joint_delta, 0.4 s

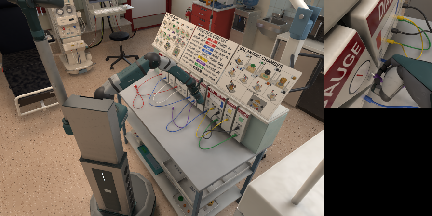R joints 53 56 79 21 98, 498 -536 985, 72 3 -69, -55 -59 -60, 1, tips 18 36 105, 19 57 108, 6 45 63. Torso joints 771. Base. Camera -825 -526 1978, 75 16 -64, 21 -98 0

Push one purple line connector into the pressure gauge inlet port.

R496517461521502499t503517489i504483489m500500500 B500500500
